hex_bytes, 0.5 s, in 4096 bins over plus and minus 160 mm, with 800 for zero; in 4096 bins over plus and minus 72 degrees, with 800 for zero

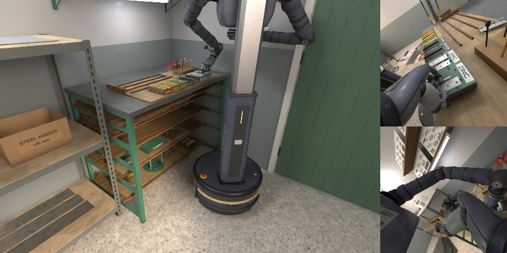R 292 93 1555, -61 -9 -79, -79 1 61, 45, tips 15 17 124, 21 77 125, 4 77 125, -12 78 122, -27 80 109. L 119 408 1700, -16 98 9, 59 2 81, 11, tips 17 -28 107, 18 -64 109, 6 -45 63, -10 -43 56, -22 -42 51. Base. Camera 1314, 1 46 89, 100 -1 0

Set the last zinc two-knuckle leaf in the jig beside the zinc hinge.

80080080080080080087480080080080080080080080080080080080080080080081A7FA78A800800800BFB7EA8BB8207E472881A80080D83780480D8267FD809815800800800
